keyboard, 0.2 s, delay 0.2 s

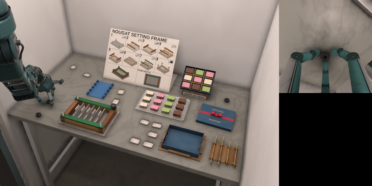R -502 995 1157, 0 100 0, -35 0 -94, 38, tips 0 -27 153, 23 14 152, -24 14 152. Base. Camera 1012, 0 63 78, 100 0 0

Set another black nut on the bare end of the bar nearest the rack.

> x29 thumb 0 -1 0 middle 3 -2 0
